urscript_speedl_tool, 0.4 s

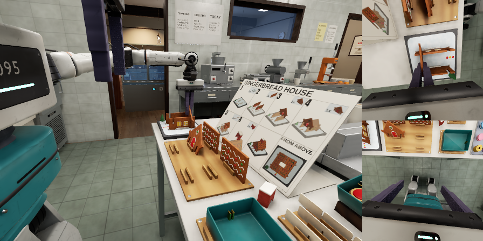R -133 20 339, 0 100 0, 16 0 -99, 128. L 43 245 816, 0 100 0, -96 0 -28, 6. Camera 1193, 1 33 94, 100 -2 0

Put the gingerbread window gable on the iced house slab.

speedl(in_tool([0.000, 0.000, 0.000, 0.00, 0.00, 0.00]), a=5) # right
rq_move(0) # right
speedl(in_tool([0.000, 0.000, 0.007, 0.00, 0.00, 0.00]), a=5) # left
rq_move(244) # left
